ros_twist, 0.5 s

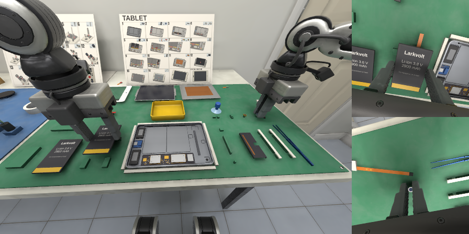R 421 -274 20, 1 0 -100, -100 -5 -1, 9. L 308 177 42, 0 -4 -100, 4 -100 4, 57. Base. Head 0 41. Camera 124 0 261, 75 0 -66, 0 -100 0

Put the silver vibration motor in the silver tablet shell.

right_twist: {linear: {x: 0.000, y: 0.000, z: 0.000}, angular: {x: 0.00, y: 0.00, z: 0.00}}
right_gripper: {position: 0.008}
left_twist: {linear: {x: 0.038, y: -0.202, z: -0.024}, angular: {x: 0.08, y: 0.01, z: 0.00}}
left_gripper: {position: 0.053}
cmd_vel: {linear: {x: 0.000, y: 0.000}, angular: {z: 0.000}}
head: {pan: 0.00, tilt: 0.00}
